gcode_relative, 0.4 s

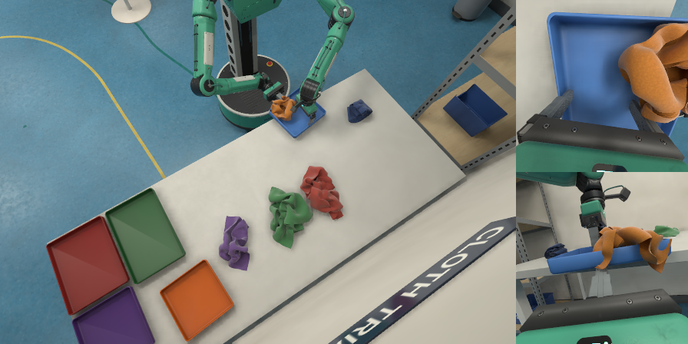R 539 -101 768, 98 14 15, 14 -99 1, 0. L 669 -83 796, 0 0 -100, -100 -1 0, 108. Base. Camera 1210 -664 2015, -31 17 -94, 52 85 -1

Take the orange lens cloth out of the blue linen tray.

T1 G91 G1 X-3.1 Y1.8 Z-2.0 A0.1 B-0.2 C0.0 S28.0
T2 G91 G1 X0.0 Y0.0 Z0.0 A0.0 B0.0 C0.0 S107.9
